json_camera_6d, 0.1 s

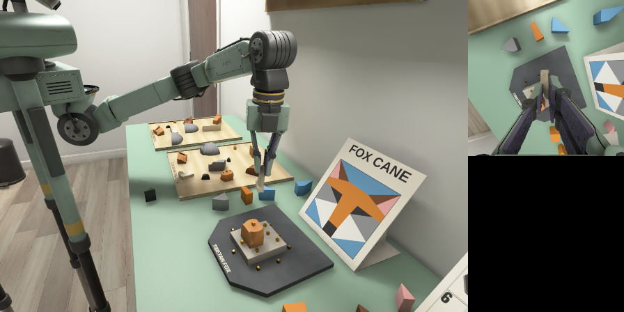R 65 21 597, -2 89 46, 100 1 3, 8. Base. Camera 1311, 2 -89 -45
{"arm": {"position": [0.065, 0.021, 0.597], "rotation": [-0.022, -0.458, 0.889, 1.000, 0.010, 0.030], "gripper": 0.008}, "base": [0.000, 0.000, 0.000]}

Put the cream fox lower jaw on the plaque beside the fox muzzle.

{"arm": {"position": [0.043, 0.039, 0.549], "rotation": [-0.238, -0.443, 0.864, 0.971, -0.092, 0.220], "gripper": 0.000}, "base": [0.000, 0.000, 0.000]}
